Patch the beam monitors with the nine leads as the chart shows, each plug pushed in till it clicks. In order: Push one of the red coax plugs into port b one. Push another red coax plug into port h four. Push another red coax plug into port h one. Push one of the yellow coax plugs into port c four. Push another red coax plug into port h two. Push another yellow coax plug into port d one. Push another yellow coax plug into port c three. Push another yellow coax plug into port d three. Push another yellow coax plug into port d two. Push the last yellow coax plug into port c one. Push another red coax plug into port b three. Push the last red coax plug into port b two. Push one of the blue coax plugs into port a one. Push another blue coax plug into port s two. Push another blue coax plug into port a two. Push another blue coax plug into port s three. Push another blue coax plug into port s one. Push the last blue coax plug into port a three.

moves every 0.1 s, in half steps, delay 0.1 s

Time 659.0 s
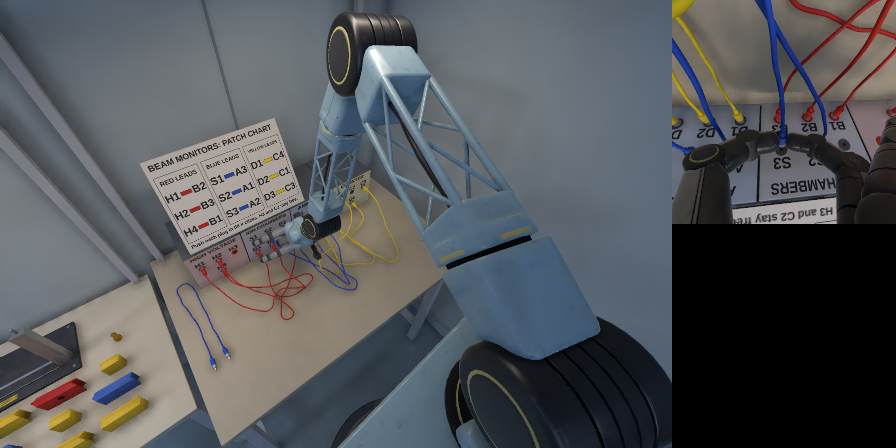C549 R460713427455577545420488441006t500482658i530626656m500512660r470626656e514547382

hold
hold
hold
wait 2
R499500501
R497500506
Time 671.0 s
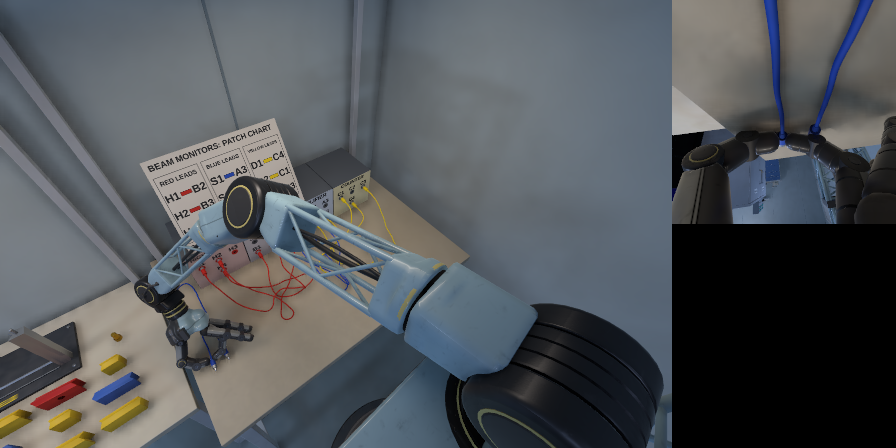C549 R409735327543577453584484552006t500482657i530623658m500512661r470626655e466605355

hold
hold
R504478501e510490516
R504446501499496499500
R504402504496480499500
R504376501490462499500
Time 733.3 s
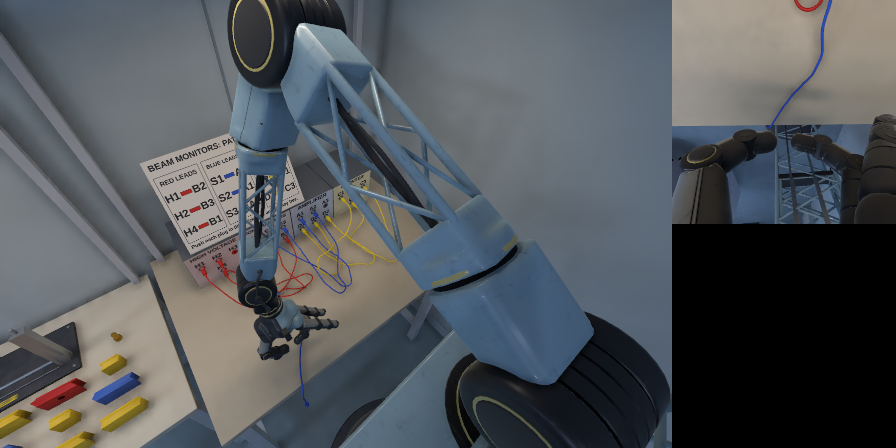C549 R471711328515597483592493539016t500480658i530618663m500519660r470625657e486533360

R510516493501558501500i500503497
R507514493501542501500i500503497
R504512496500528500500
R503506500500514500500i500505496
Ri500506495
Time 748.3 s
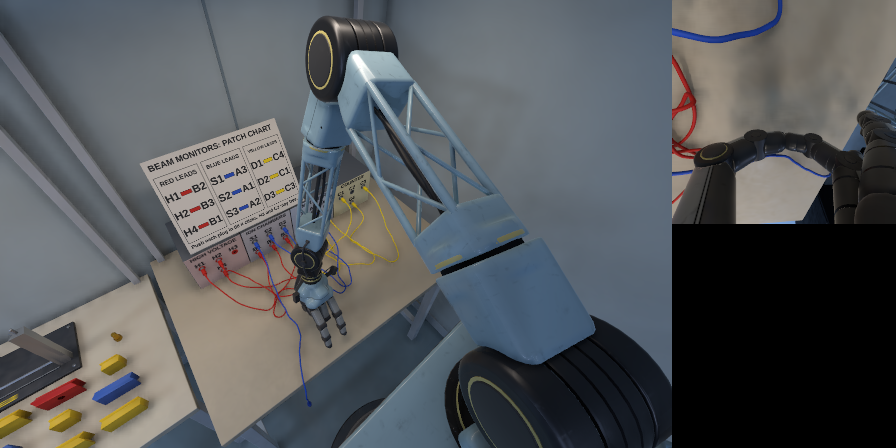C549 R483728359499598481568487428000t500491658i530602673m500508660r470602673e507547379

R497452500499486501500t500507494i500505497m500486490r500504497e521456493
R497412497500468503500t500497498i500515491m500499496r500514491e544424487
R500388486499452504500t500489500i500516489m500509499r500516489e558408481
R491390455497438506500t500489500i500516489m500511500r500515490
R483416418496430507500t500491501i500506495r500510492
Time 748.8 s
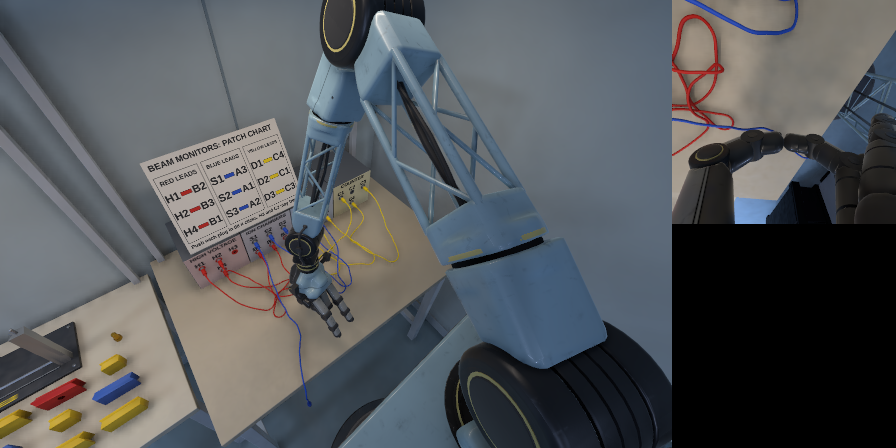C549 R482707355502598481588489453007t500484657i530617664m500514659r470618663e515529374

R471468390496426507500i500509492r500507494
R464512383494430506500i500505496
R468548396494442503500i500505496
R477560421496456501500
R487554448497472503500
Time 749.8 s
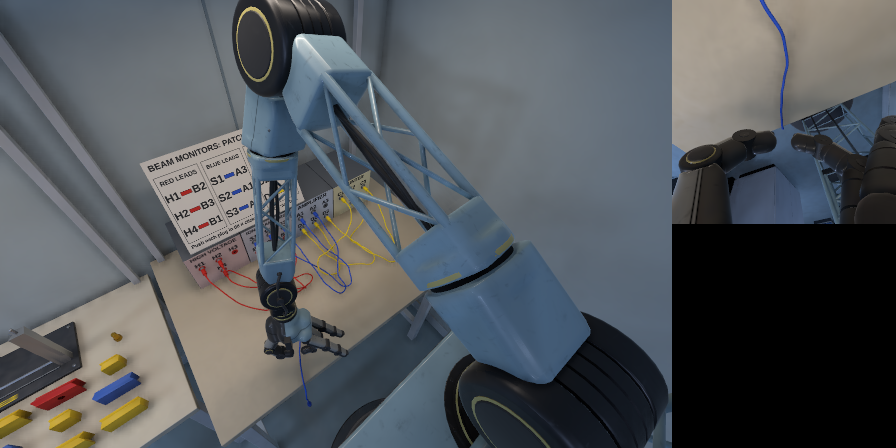C549 R474715325510598480599493514017t500479658i530623659m500519660r470625657e486536362

Ri500503497
hold
hold
hold
R503506489503498500500
R504516476506496500500
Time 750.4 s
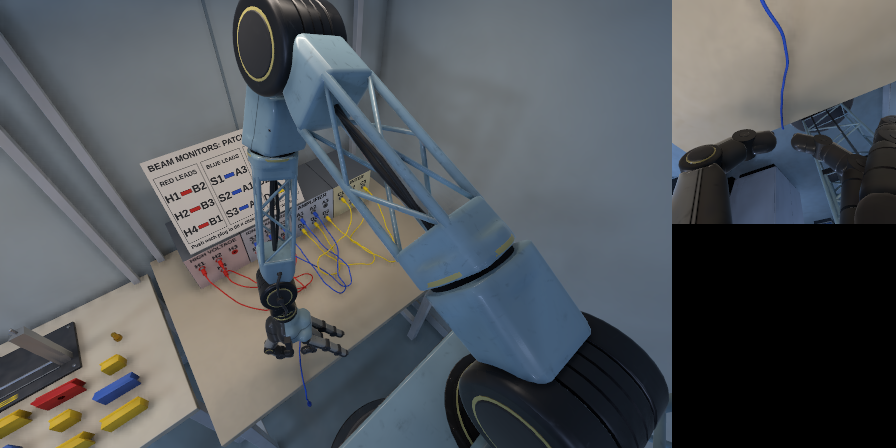C549 R474715325510598480599493514017t500479658i530622659m500519660r470625657e484535360

R501528476506494500500
R499536487507492499500
R501540499507492499500
R500540497507492499500
R499546496506494500500
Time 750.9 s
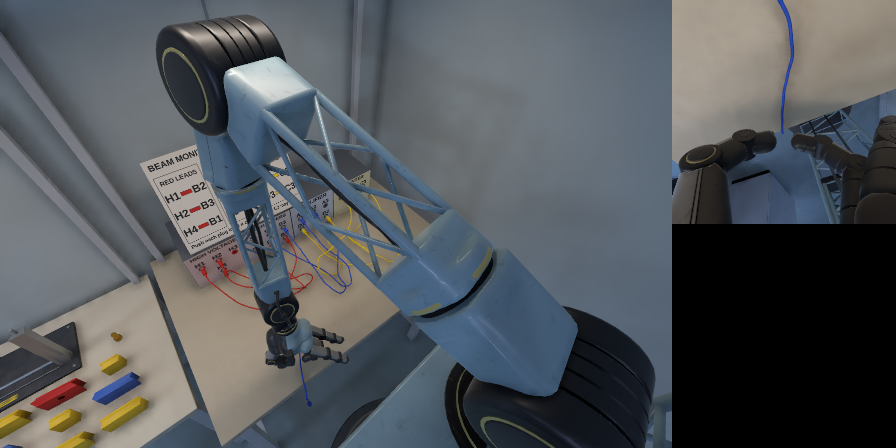C549 R474724322511598486598492520017t500479658i530622659m500519660r470625657e462541340

R500556497e429558432
R501556501503500500500e447560454
R501544501
R503528500
hold
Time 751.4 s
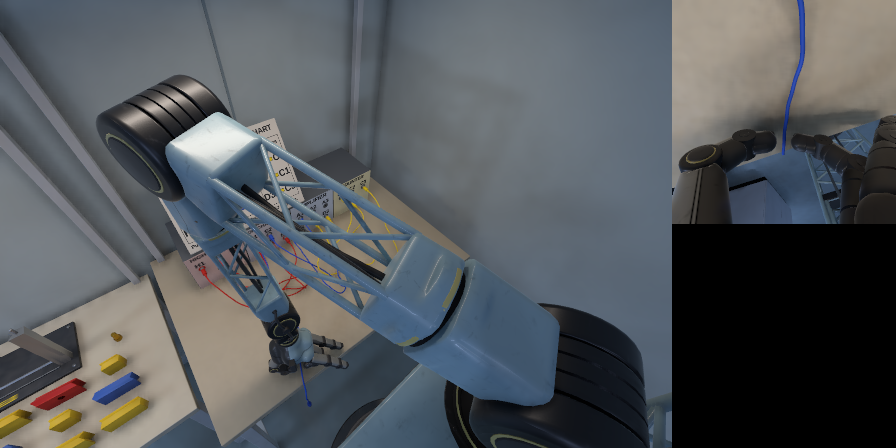C549 R475735321511599488597492521017t500479658i530622659m500519660r470625657e451553331

hold
hold
R500500500t500501501
hold
R500502500
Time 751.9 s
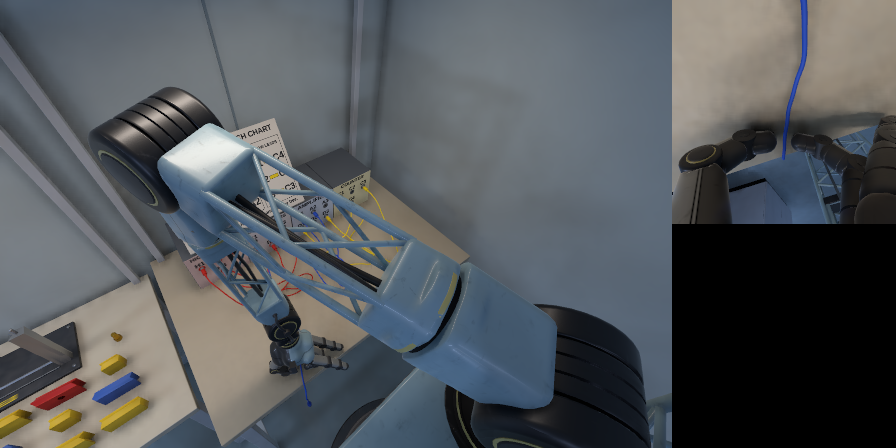C549 R474736321511599488597492521016t500480658i530622659m500519660r470625657e450554330

hold
hold
Rt500499501
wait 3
Rt500503500i500502498m500497500
Rt500504500m500495500
Rt500504500
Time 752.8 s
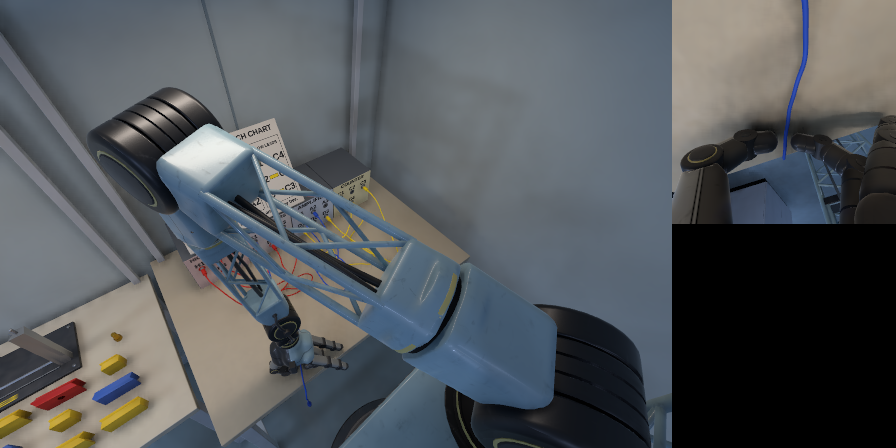C549 R474736321511599488597492521012t500482658i530622660m500517660r470625657e450554329

Rt500504500i500503497m500495500
Rm500495500
Rt500503500m500495500
Rt500503500m500495500
Rt500504500m500495500
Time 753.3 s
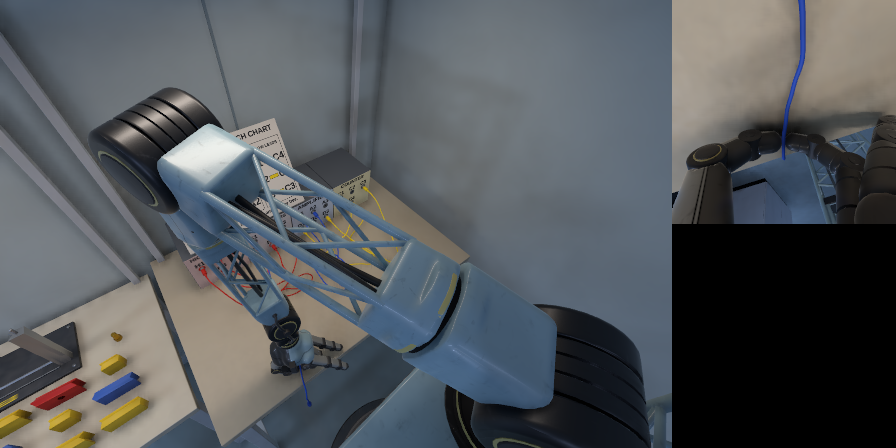C549 R474736321511599488597492521000t500486658i530621660m500510661r470625657e450554330

Rm500495500
R501504499t500500499m500498499
R503504500t500506496i500502498m500489493r500497503
R501502499t500512493i500498501m500480487r500494505
Rt500516490i500494504m500475482r500493506
R500500500i500493505r500492506
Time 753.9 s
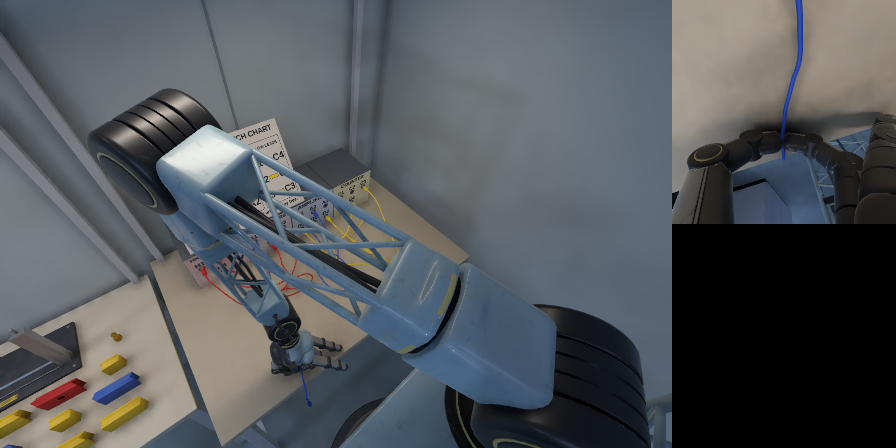C549 R475736321511599488597492521000t500488656i530615665m500507659r470620661e450554329

Rt500513493i500495504m500479486r500492506
R500502500t500512494i500497502m500480488r500492506
Rt500513493i500497502m500478486r500492505
Rt500514492m500477484r500492505
Rr500492505
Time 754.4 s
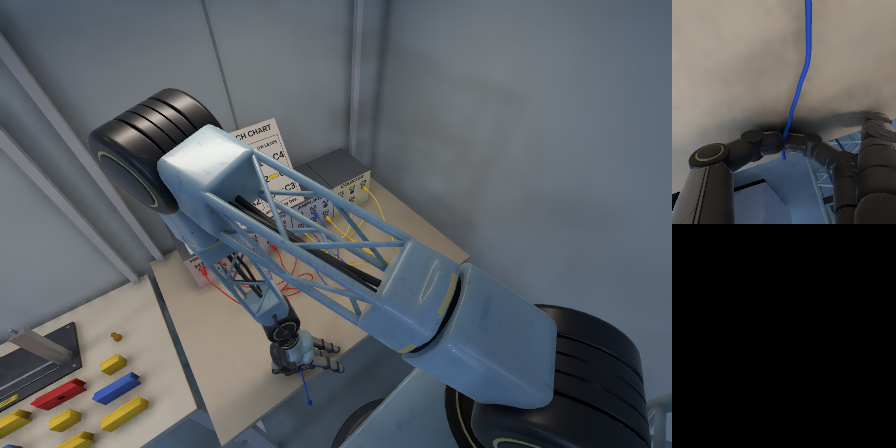C549 R475736321512599489597490521000t500488656i530610669m500507659r470607670e450554329

Rr500492505
Rr500492504
Rr500492504
Rr500494503
Rr500496502
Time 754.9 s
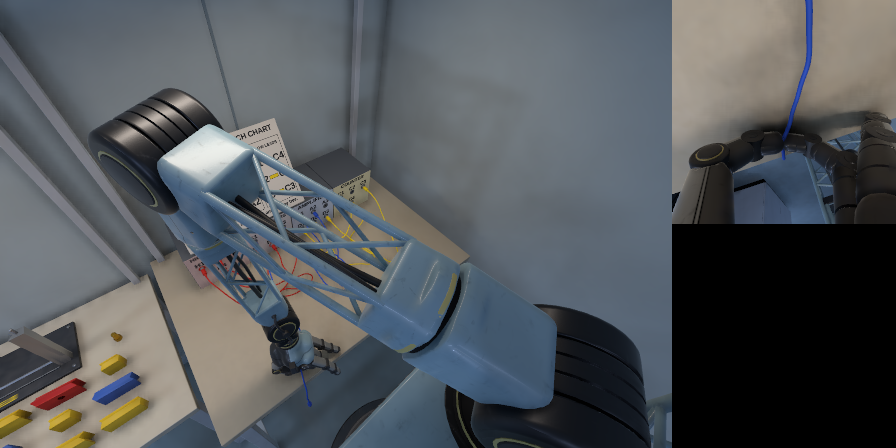C549 R475736321512599489597490521000t500488656i530610669m500507659r470597675e450554329

hold
hold
hold
hold
hold
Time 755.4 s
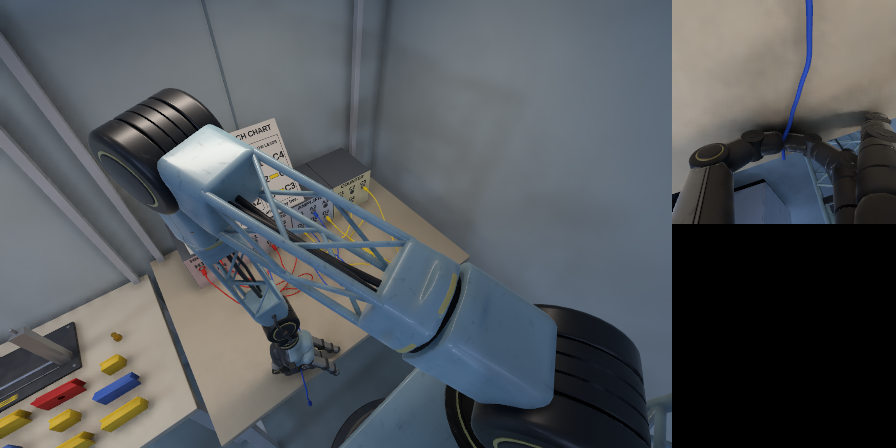C549 R475736321512599489597490521000t500488656i530610669m500507659r470595676e450554329

hold
hold
hold
hold
hold
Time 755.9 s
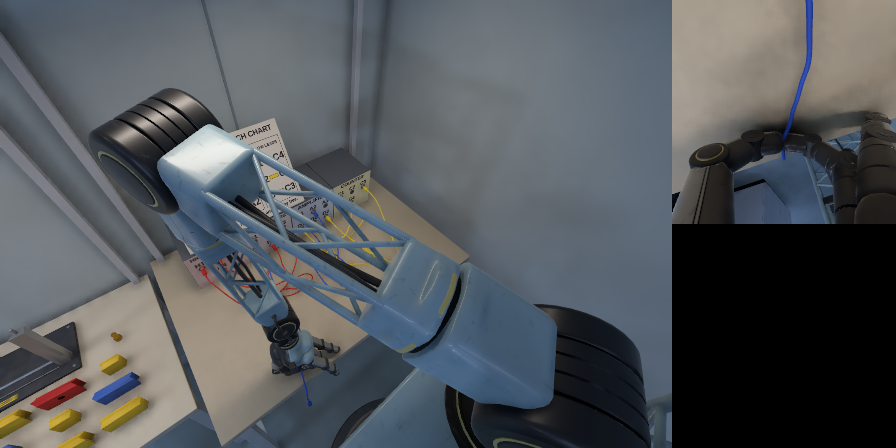C549 R475736321512599489597490521000t500488656i530610669m500507659r470595676e450554329

hold
hold
R499490501499500501500
R497480503
R496464507499500504500
R496454507t500513493i500501499m500479486r500499500
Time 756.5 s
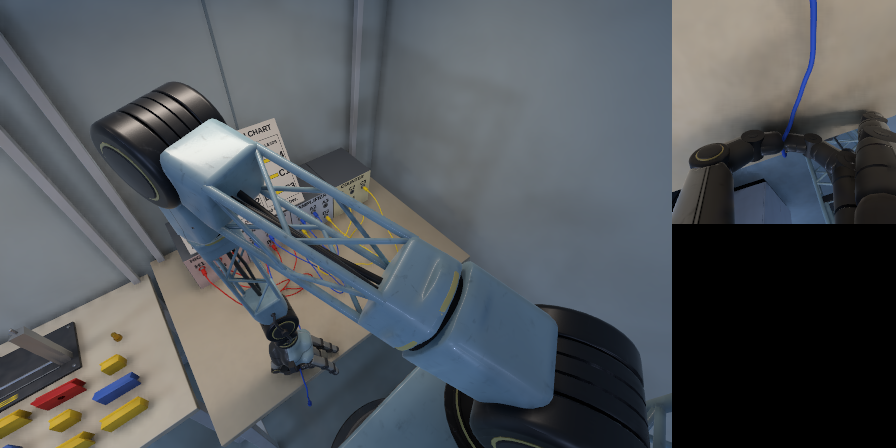C549 R474734322512599488597490521000t500488656i530606672m500507659r470595676e453550331

R493448507t500509495i500501499m500483490r500497501
R496454507t500506497i500501499m500488494r500496502
R499464507i500503498m500489494r500498501
R497474503t500506497i500505497r500501500
R500486500i500506496
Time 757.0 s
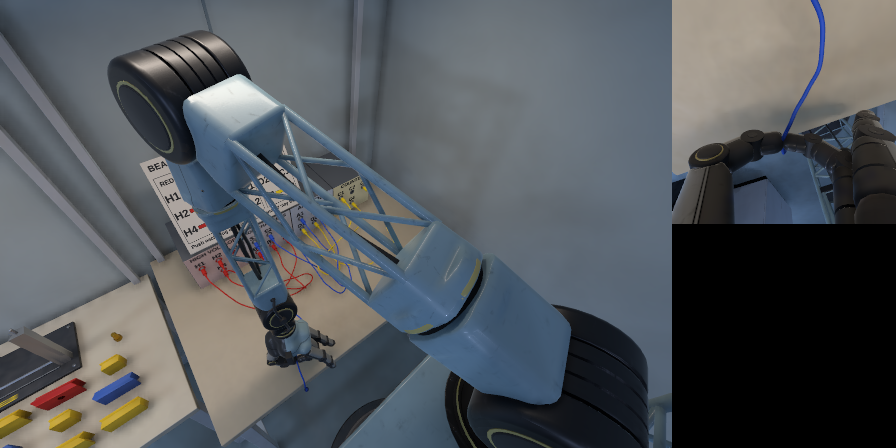C549 R473722323511599488597492521000t500488657i530602674m500507659r470592678e461539338

Rr500502499
Ri500504497
hold
hold
Ri500506496r500501500
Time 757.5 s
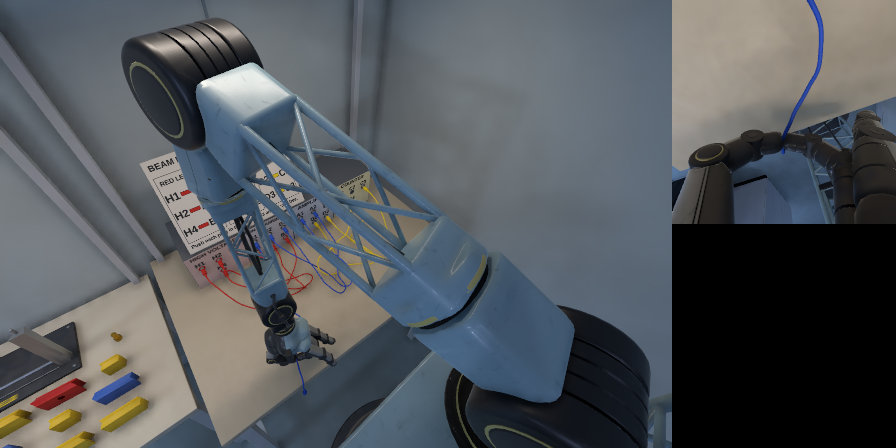C549 R473722323511599488597492521000t500488657i530602674m500507659r470594677e463538339

hold
hold
hold
hold
hold
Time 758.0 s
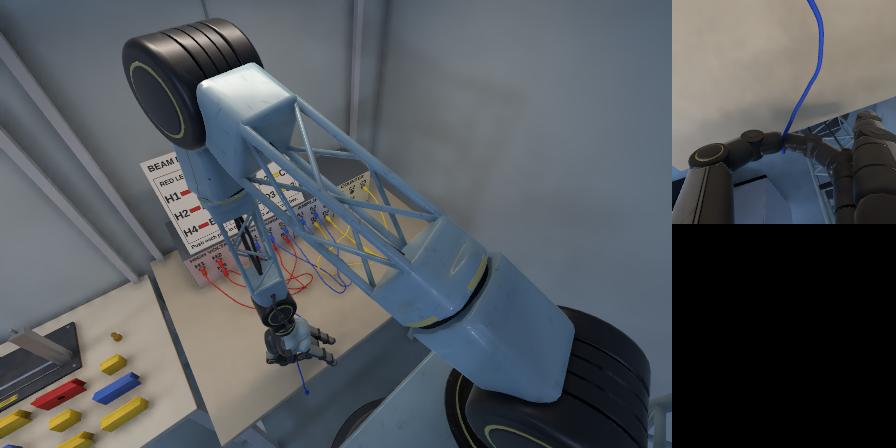C549 R473722323511599488597492521000t500488657i530603674m500507659r470595677e463538339

hold
hold
hold
R497486500500502500500
R494472500500504500500
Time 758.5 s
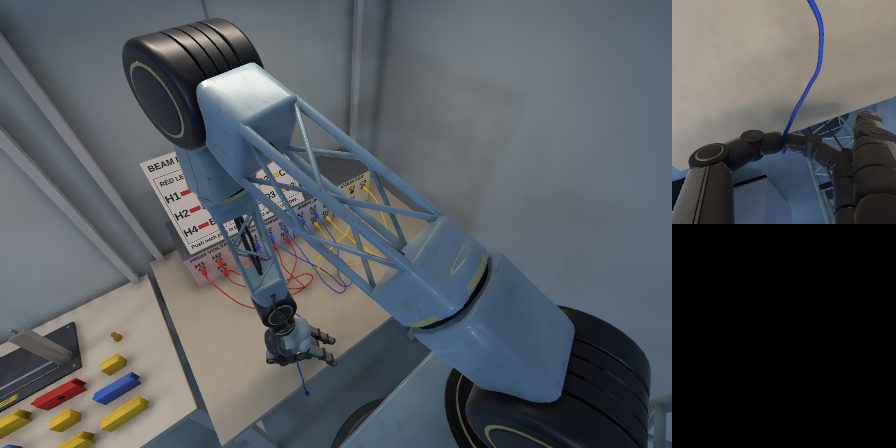C549 R473722323511599488597492521000t500488657i530603674m500507660r470595677e464537340

R492452500500506500500
R490440499499508499500
R487430499499510499500t500507496m500487492e578442543
R489426500499512499500t500509495m500485491e575440532
R484424499500514500500t500511494m500483489e575442526
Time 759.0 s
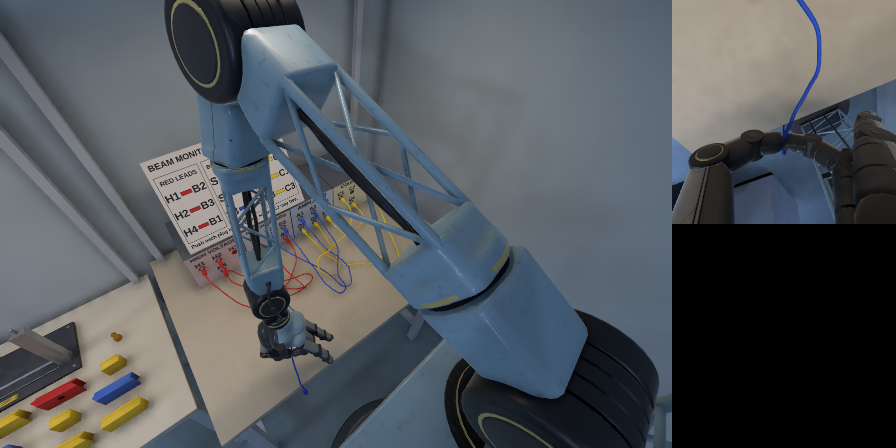C549 R471708323510599487599491514000t500488657i530603674m500507659r470595677e479524348

R480424500500516500500t500512493m500480487e579448528
R475428503499516499500t500513492m500478485e575454524
R466434506499516499500t500515491m500476483
R452442506499516499500
R442450507499518499500
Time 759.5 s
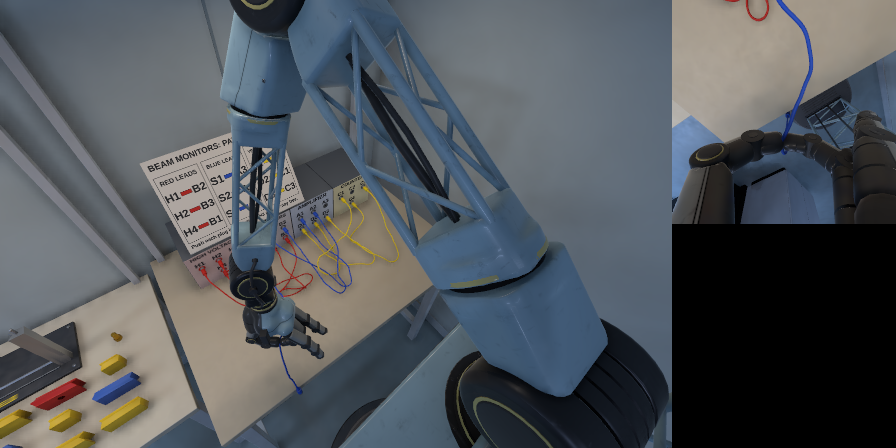C549 R464689324509599487600491501000t500488657i530603674m500507659r470595677e495512351

R436462510497518500500
R431472513497520500500
R429482517499520499500
R429492520500520500500
R431510524500520500500
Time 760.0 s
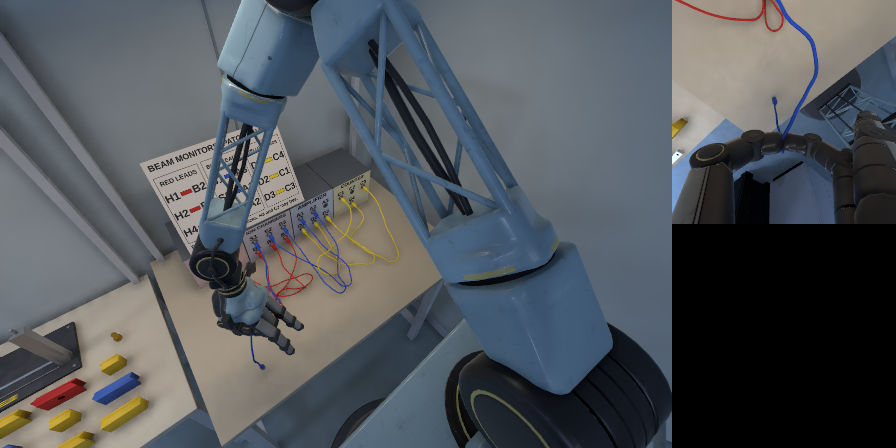C549 R445681327508598484598489482000t500489657i530603674m500507659r470595677e497513354

R439526530500520500500
R465542536500520500500e476540516
R493550541500520500500e485538518
R521554538500520500500e496532521
R540552537501520501500e502526521
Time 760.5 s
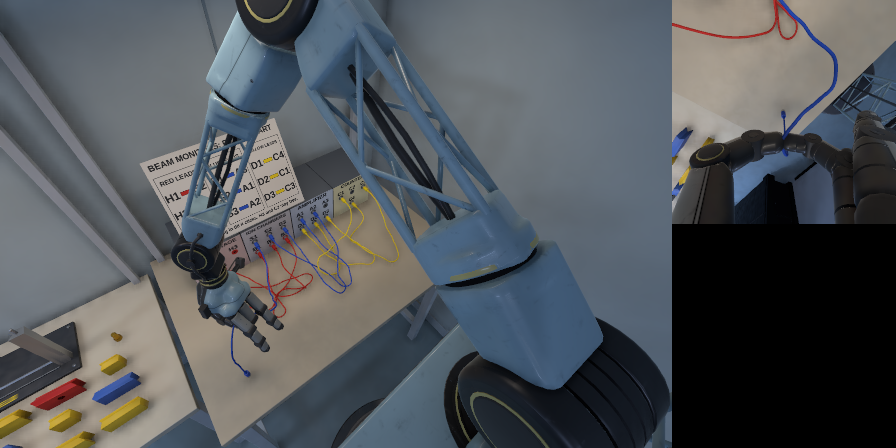C549 R438690335506598483594488467000t500489657i530603674m500507659r470595677e492523358

R550552532501520501500t500513492m500478485e507522521
R554550531500518500500t500514491m500476483e507522521
R555552527500518500500t500513492m500478485r500499500
R552550527500518500500t500510494i500503498m500483489r500497501
R554548525500518500500t500507496m500488493r500497501
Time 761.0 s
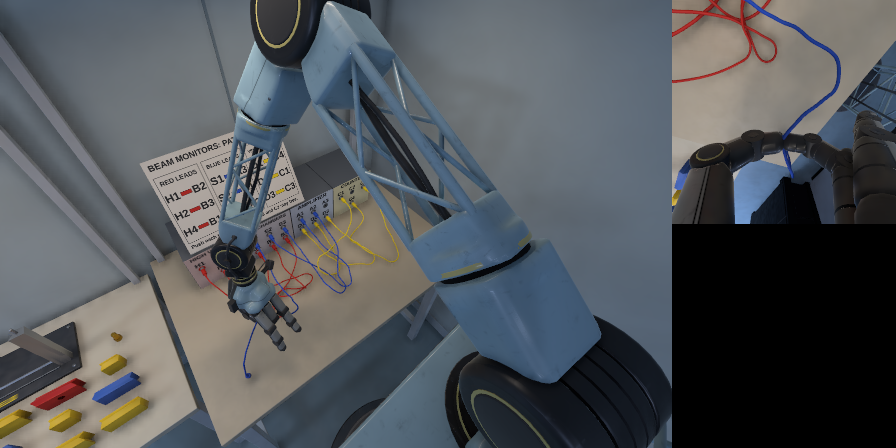C549 R452705344503598481586488450000t500488657i530603674m500507659r470593677e494530364

R554546528500516500500t500506497m500488494
R555544529500516500500i500505497r500501500
R557544528501516499500m500488494
R560542528501514499500r500502499
R561542527500512500500t500508496i500503498m500487492
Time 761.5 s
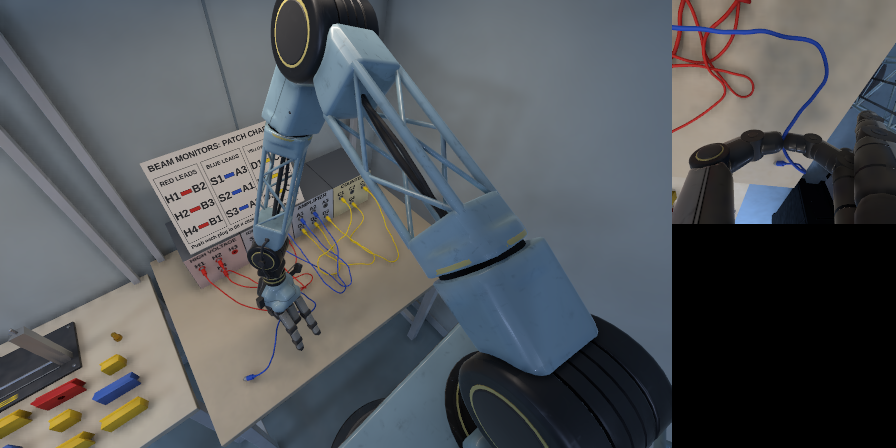C549 R464715350501598481579488439000t500488657i530605672m500507660r470593677e498537371

R561542527500512500500t500507496m500488493
R558540527500510500500
R551536522501508499500
R541530521
R531522517500502500500t500508496m500487492
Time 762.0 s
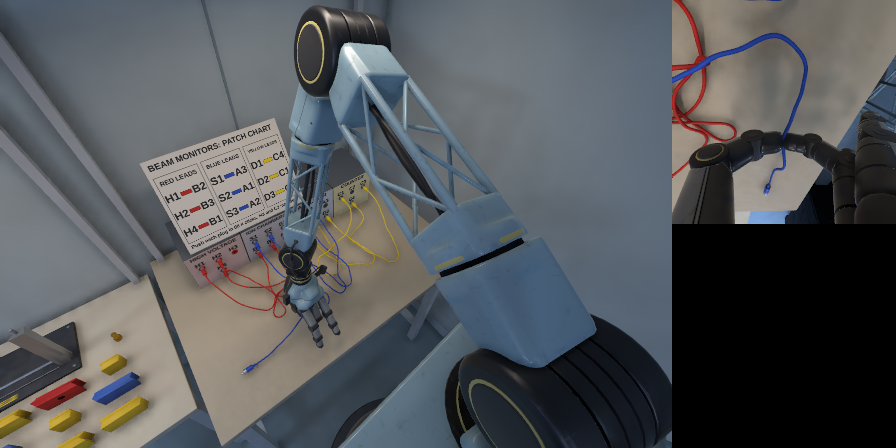C549 R479726357499598481573487433000t500488657i530605672m500507660r470594677e504545377

R523516511t500507496m500488493
hold
hold
R499500499
hold
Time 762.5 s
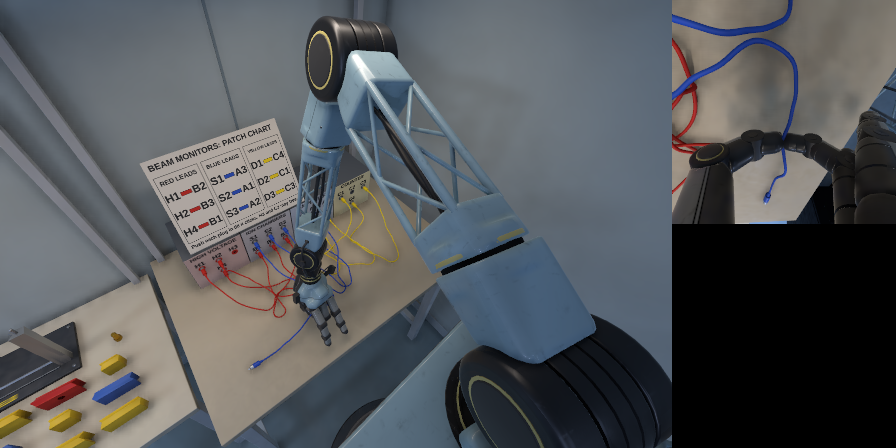C549 R482728359499598481573487433000t500488657i530605672m500507660r470594677e506547379

R501500501
hold
hold
hold
R500508503
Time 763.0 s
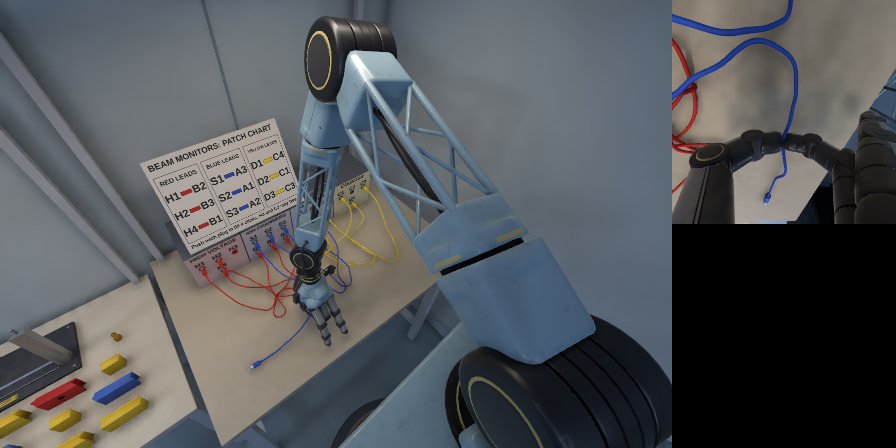C549 R482728359499598481573487433000t500488657i530605672m500507660r470594677e506547379

R499518507
R497526509
R497528509
R496526507
R497520506
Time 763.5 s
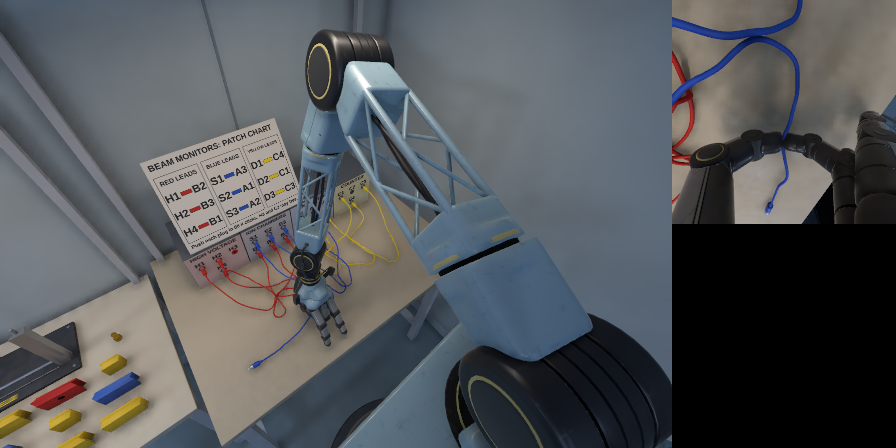C549 R482734361499598481573487433000t500488657i530605672m500507660r470594677e506553381

R499512504
hold
R500500500
hold
hold
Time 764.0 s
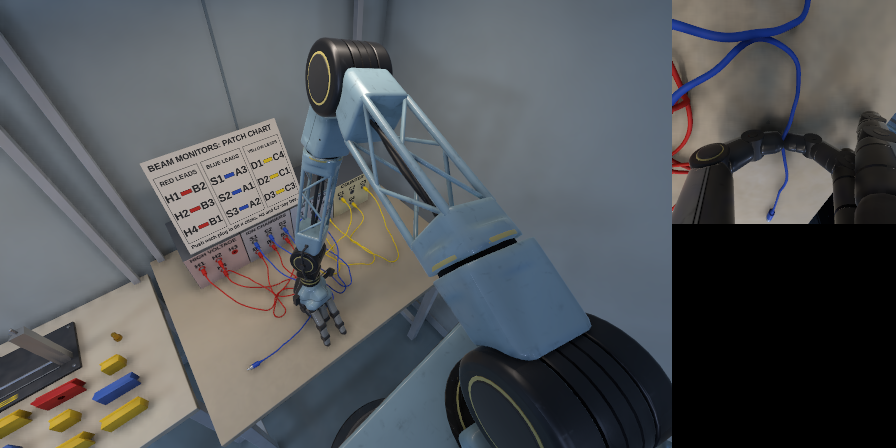C549 R481735361499598481573487433000t500488657i530605672m500507660r470594677e506554381

hold
Rt500505497i500505497m500491494r500503498
Rt500498499m500500498r500515492
Rt500490500i500512491m500511500r500517490
Rt500488501m500515501r500523486
Rt500488501i500508494m500515501r500519487
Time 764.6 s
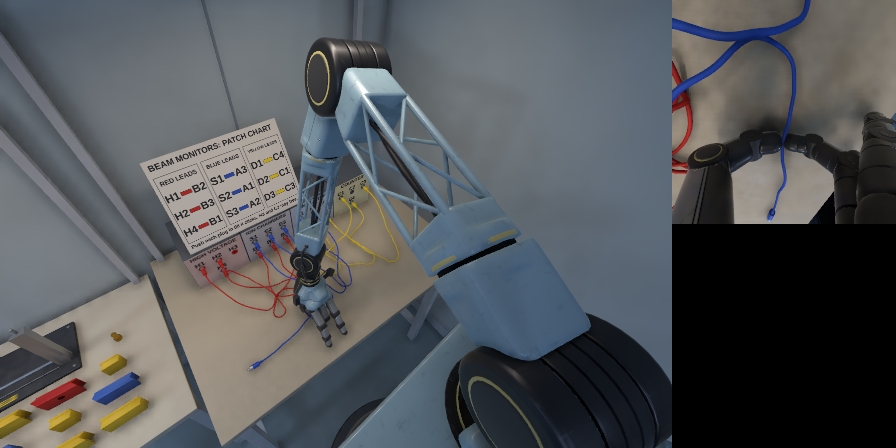C549 R481735361499598481573487433006t500483657i530613667m500512659r470608669e506554381

Rt500493501i500510492m500508501r500513490
Rt500497500
hold
Rm500499500r500504496
Rt500501500i500502498
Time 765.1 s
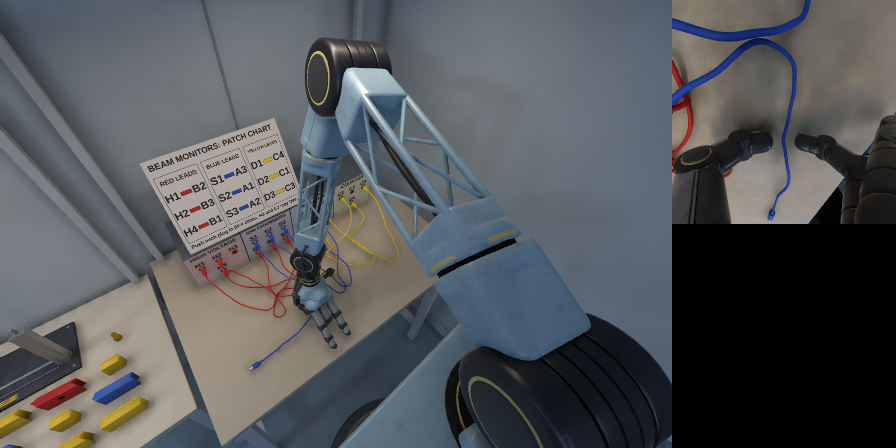C549 R481735361499598481573487433025t500475658i530623659m500523660r470621661e506554381

Rr500505496
Ri500502498r500505496
Ri500503497
Rr500501499
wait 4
R500488500
R499468501e503470491
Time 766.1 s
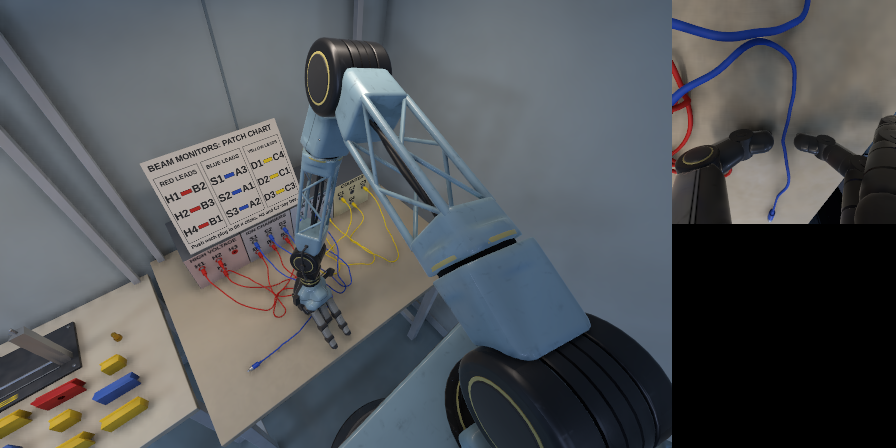C549 R481735361499598481573487433024t500475658i530622659m500522660r470624658e506554381

R500434503500502500500e525440491
R504400501497506503500e561414493
R497376494496512507500e586398492
R482370479493516510500e592398487
R453394454492520511500e566428487
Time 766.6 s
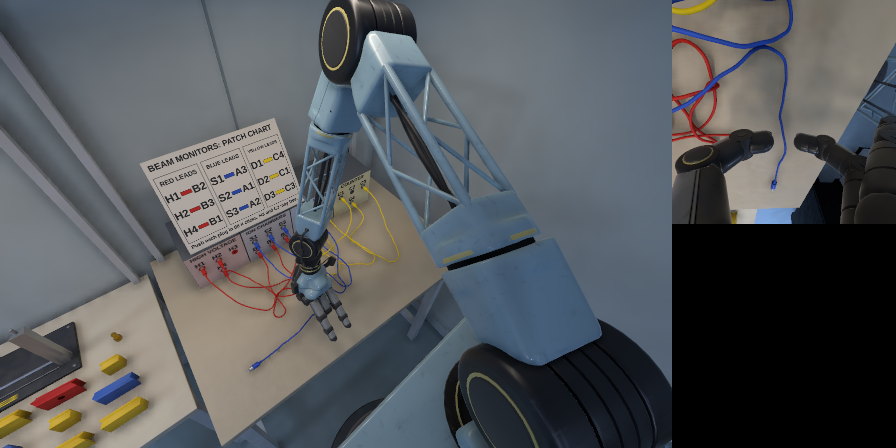C549 R481713361495598480569489429024t500475658i530622659m500522660r470623658e519532378

R423442424492520514500e511468486
R405482403492522514500e459498485
R398500396492520514500
R406502401493518513500
R422502417494514511500
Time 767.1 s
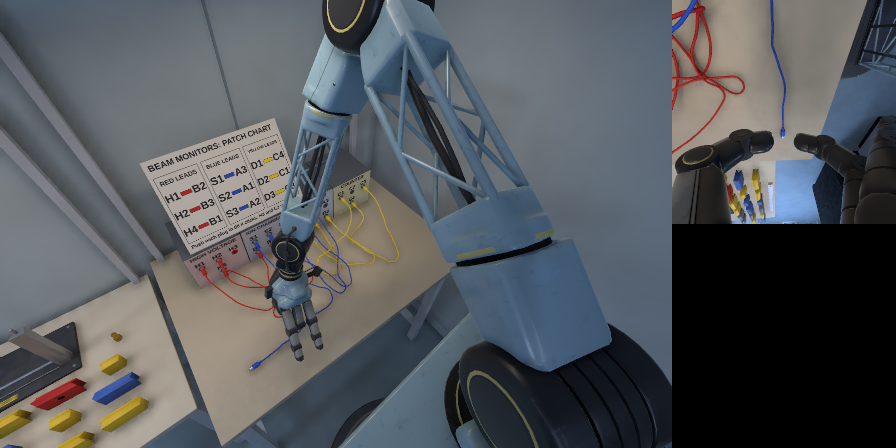C549 R460702340481595476556491418024t500475658i530622659m500522660r470623658e508528371

R440502435497510509500
R457502455
R474500472499502504500
R489500489
hold
